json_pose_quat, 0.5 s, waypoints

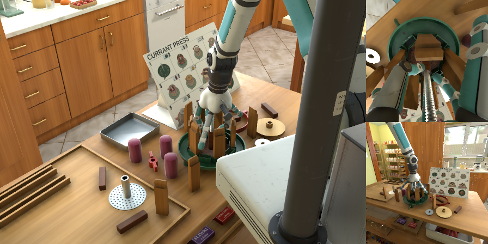R 550 22 122, 11 6 -99, 87 47 12, 27, tips 0 -21 147, 113 -37 129, 13 18 147, -13 18 147, -111 -36 131. Base. Camera -372 504 847, 77 -32 -56, -40 -92 -3
{"arm": {"position": [0.550, 0.022, 0.122], "rotation": [0.030, 0.510, 0.858, 0.053], "gripper": 0.027, "thumb": [0.000, -0.021, 0.147], "index": [0.113, -0.037, 0.129], "middle": [0.013, 0.018, 0.147], "ring": [-0.013, 0.018, 0.147], "little": [-0.111, -0.036, 0.131]}, "base": [0.000, 0.000, 0.000]}

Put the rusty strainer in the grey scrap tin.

{"arm": {"position": [0.551, 0.023, 0.112], "rotation": [0.031, 0.510, 0.858, 0.054], "gripper": 0.004, "thumb": [0.000, -0.011, 0.144], "index": [0.111, -0.036, 0.131], "middle": [0.007, 0.009, 0.144], "ring": [-0.007, 0.011, 0.144], "little": [-0.111, -0.036, 0.130]}}
